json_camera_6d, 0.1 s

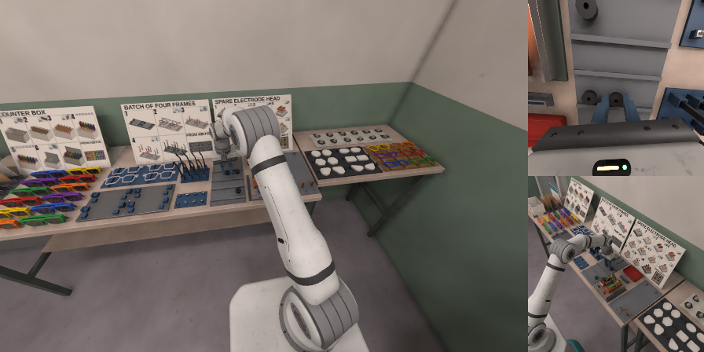R -181 -23 870, 0 72 70, -95 22 -23, 24. Base. Camera 616, 0 -71 -70
{"arm": {"position": [-0.181, -0.023, 0.870], "rotation": [0.317, 0.661, -0.679, -0.948, 0.220, -0.229], "gripper": 0.024}, "base": [0.000, 0.000, 0.000]}

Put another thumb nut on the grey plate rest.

{"arm": {"position": [-0.180, -0.023, 0.870], "rotation": [0.319, 0.661, -0.679, -0.948, 0.221, -0.230], "gripper": 0.038}, "base": [0.000, 0.000, 0.000]}
